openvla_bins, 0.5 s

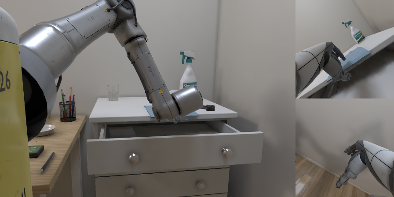R 303 -72 205, -1 99 17, 99 -2 14, 104, tips 9 -10 133, 25 112 135, 7 113 135, -11 113 131. L 110 58 861, -7 66 75, 7 76 -65, 33, tips 13 -16 134, 16 -83 135, 7 -47 80, -11 -43 72. Camera 320, 0 -99 -17

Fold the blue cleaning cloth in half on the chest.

128 128 128 128 128 128 255 128 128 128 128 128 128 128 128 128 128 128 128 125 128 147 131 127 127 70 128 126 128 128 130 128 128 128 128 128 128 128
